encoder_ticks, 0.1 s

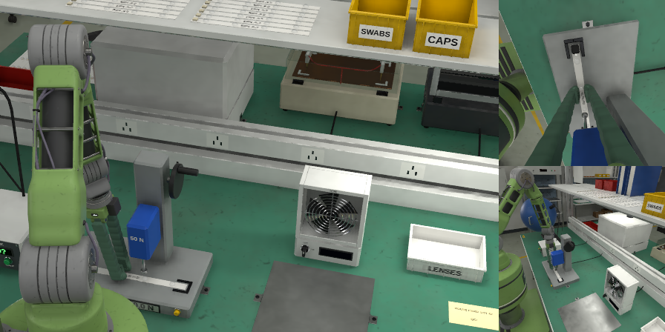R joints -17 34 132 -30 19 -44, 451 59 883, 0 -17 -98, 100 0 0, 12. Torso joints 55. Camera -844 -570 2210, 80 18 -58, 24 -97 2
1859,2439,3549,1702,2265,1548,12,55

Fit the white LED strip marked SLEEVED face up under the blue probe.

1859,2439,3549,1702,2265,1548,30,55
